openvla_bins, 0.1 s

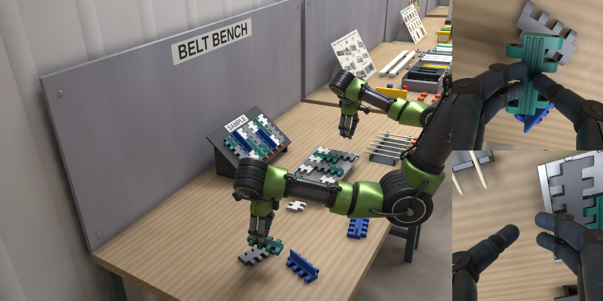R 480 -66 1611, 8 89 44, -69 37 -62, 16, tips 0 -17 146, 12 16 147, -12 16 147. L 99 232 1118, 3 89 46, 50 -41 77, 6, tips 0 14 145, 12 -9 147, -12 -9 147. Base. Camera 1641, -8 -89 -45

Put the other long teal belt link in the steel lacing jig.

128 128 128 128 128 128 32 128 128 128 128 128 128 128 128 128 139 119 143 128 130 127 0 128 128 128 128 128 128 128 128 128 128 128 128
